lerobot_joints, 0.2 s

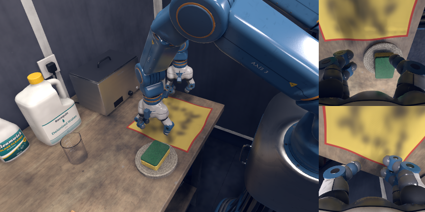R joints -11 56 -7 89 -22 40 1, 530 -103 93, -1 0 -100, 92 39 -1, 40, tips 0 -32 116, 15 30 117, -15 30 117. L joints 1 48 2 101 -37 38 32, 492 159 105, 0 0 -100, -100 -2 0, 68, tips 0 46 116, 15 -45 118, -15 -45 117. Torso joints 312. Camera 161 608 647, 44 -64 -63, -85 -53 -5
{"right_j1.pos": -10.6, "right_j2.pos": 56.5, "right_j3.pos": -7.3, "right_j4.pos": 88.7, "right_j5.pos": -22.0, "right_j6.pos": 39.8, "right_j7.pos": 1.4, "right_grip.pos": 35, "right_thumb_x.pos": 0.0, "right_thumb_y.pos": -32.2, "right_thumb_z.pos": 115.6, "right_index_x.pos": 15.3, "right_index_y.pos": 30.3, "right_index_z.pos": 117.4, "right_middle_x.pos": -15.3, "right_middle_y.pos": 30.3, "right_middle_z.pos": 117.4, "left_j1.pos": 1.4, "left_j2.pos": 47.6, "left_j3.pos": 1.9, "left_j4.pos": 100.8, "left_j5.pos": -37.0, "left_j6.pos": 37.5, "left_j7.pos": 32.0, "left_grip.pos": 60, "left_thumb_x.pos": 0.0, "left_thumb_y.pos": 46.1, "left_thumb_z.pos": 115.8, "left_index_x.pos": 15.2, "left_index_y.pos": -45.1, "left_index_z.pos": 117.6, "left_middle_x.pos": -15.2, "left_middle_y.pos": -44.5, "left_middle_z.pos": 117.3, "t1.pos": 311.8}

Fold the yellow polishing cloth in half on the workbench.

{"right_j1.pos": -11.2, "right_j2.pos": 59.7, "right_j3.pos": -9.6, "right_j4.pos": 88.4, "right_j5.pos": -20.3, "right_j6.pos": 35.8, "right_j7.pos": 7.8, "right_grip.pos": 35, "right_thumb_x.pos": 0.0, "right_thumb_y.pos": -32.4, "right_thumb_z.pos": 115.7, "right_index_x.pos": 15.3, "right_index_y.pos": 30.2, "right_index_z.pos": 116.8, "right_middle_x.pos": -15.3, "right_middle_y.pos": 30.2, "right_middle_z.pos": 116.8, "left_j1.pos": -1.3, "left_j2.pos": 54.0, "left_j3.pos": 1.9, "left_j4.pos": 94.5, "left_j5.pos": -36.5, "left_j6.pos": 38.2, "left_j7.pos": 34.0, "left_grip.pos": 40, "left_thumb_x.pos": 0.0, "left_thumb_y.pos": 34.1, "left_thumb_z.pos": 115.8, "left_index_x.pos": 15.2, "left_index_y.pos": -33.1, "left_index_z.pos": 117.6, "left_middle_x.pos": -15.2, "left_middle_y.pos": -32.5, "left_middle_z.pos": 117.3, "t1.pos": 311.8}
